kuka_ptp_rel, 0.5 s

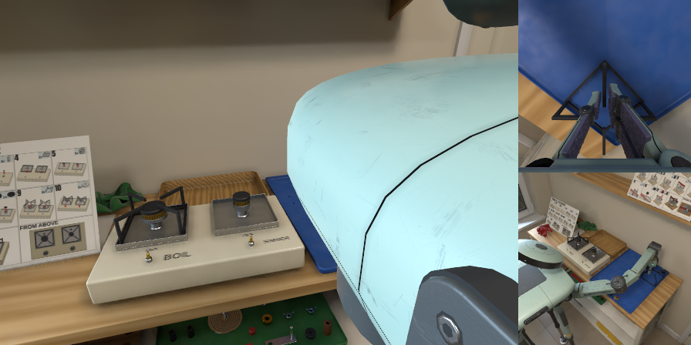R joints 51 103 -80 56 -85 106 -132, 820 -242 82, 0 0 -100, 65 76 0, 13. Torso joints 580. Base. Camera 6 233 443, 91 -13 -39, -15 -99 -4

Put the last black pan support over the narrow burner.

PTP_REL {A1 0.09, A2 -0.05, A3 -0.01, A4 0.22, A5 0.01, A6 -0.03, A7 0.13}
GRIP(0.0)
